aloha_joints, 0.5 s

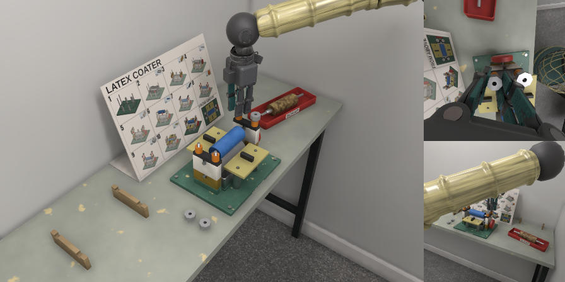R joints 141 61 32 103 -70 -75 156, 695 -482 176, 0 0 -100, -78 62 0, 24. Torso joints 605. Base. Camera 432 397 792, 29 -72 -63, -93 -37 0
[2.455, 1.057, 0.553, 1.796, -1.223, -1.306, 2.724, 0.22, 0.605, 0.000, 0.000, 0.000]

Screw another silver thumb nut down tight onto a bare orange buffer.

[2.434, 1.074, 0.589, 1.797, -1.246, -1.326, 2.339, 0.31, 0.604, 0.000, 0.000, 0.000]
